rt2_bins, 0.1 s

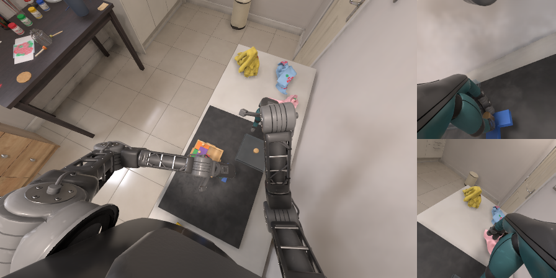R 527 -55 310, 0 0 -100, 100 0 0, 96, tips 15 -12 123, 21 106 124, 4 106 125, -13 107 122. L 286 -40 96, 3 -4 -100, -39 92 -5, 7, tips 15 -36 125, 24 -58 126, 7 -58 126, -10 -41 61. Camera 207 21 824, 28 13 -95, 41 -91 0

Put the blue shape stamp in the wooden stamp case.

0 128 128 128 128 128 128 0 128 128 128 128 128 128 128 128 128 128 128 128 135 138 130 128 129 127 255 128 128 128 128 128 128 128 129 128 128 127 127
